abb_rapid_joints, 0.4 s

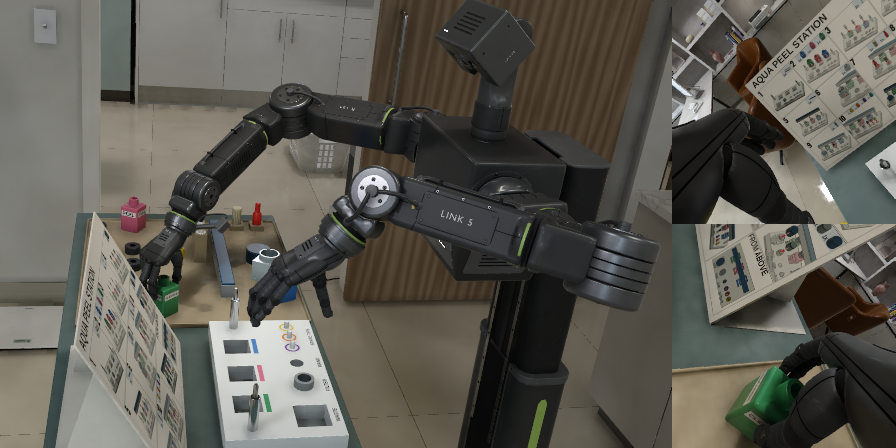R joints 92 42 -116 87 89 -28 5, 594 -155 58, 0 0 -100, 75 66 0, 47, tips 13 9 104, 20 67 105, 5 70 105, -8 34 56, -18 33 50. L joints -4 104 18 123 85 -64 41, 453 344 290, 0 0 -100, -100 0 0, 81, tips 13 10 103, 18 -89 104, 3 -90 105, -11 -90 102, -24 -88 86. Torso joints 781. Base. Camera 676 1289 836, -25 -89 -39, -97 23 11
T_ROB_R: MoveAbsJ [91.8,41.5,-116.0,86.8,89.3,-28.4,5.4], vmax, fine, tool0;
T_ROB_R: g_MoveTo 46.8;
T_ROB_R: Set_thumb [12.7,9.0,104.5];
T_ROB_R: Set_index [19.6,67.2,104.9];
T_ROB_R: Set_middle [5.4,69.6,105.3];
T_ROB_R: Set_ring [-8.4,33.9,56.1];
T_ROB_R: Set_little [-18.1,32.9,50.3];
T_ROB_L: MoveAbsJ [-4.4,103.7,18.2,123.2,85.5,-64.4,41.3], vmax, fine, tool0;
T_ROB_L: g_MoveTo 80.6;
T_ROB_L: Set_thumb [12.6,10.3,103.3];
T_ROB_L: Set_index [17.7,-89.0,104.3];
T_ROB_L: Set_middle [3.3,-89.5,105.3];
T_ROB_L: Set_ring [-10.6,-90.1,102.1];
T_ROB_L: Set_little [-23.7,-87.9,85.7];
Set_torso [780.7];
Set_base [0.0,0.0,0.0];

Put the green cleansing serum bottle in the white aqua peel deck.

T_ROB_R: MoveAbsJ [91.8,41.5,-116.0,86.9,89.0,-28.3,5.6], vmax, fine, tool0;
T_ROB_R: g_MoveTo 24.4;
T_ROB_R: Set_thumb [14.1,32.6,100.2];
T_ROB_R: Set_index [18.7,54.5,103.5];
T_ROB_R: Set_middle [4.9,55.6,102.6];
T_ROB_R: Set_ring [-8.4,33.9,53.5];
T_ROB_R: Set_little [-17.6,32.9,48.3];
Set_base [0.0,0.1,0.0];
